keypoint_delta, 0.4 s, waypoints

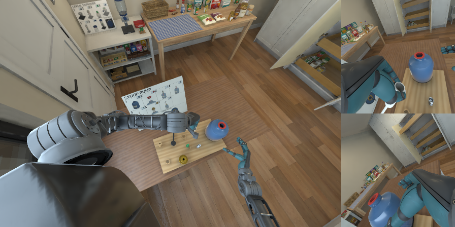R 364 684 133, -51 27 82, 85 0 53, 96, tips 15 -12 123, 21 106 124, 4 106 125, -13 107 122. L 129 595 204, 18 97 -18, -57 -4 -82, 12, tips 16 -28 125, 15 -65 125, 6 -45 63, -10 -43 56. Base. Camera 1668, 0 90 44, 100 0 0

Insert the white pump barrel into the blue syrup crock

R500500500t500500500i500500500 L555447536569471477552470458t503478493i502519494m500500500r500500500 B500500500
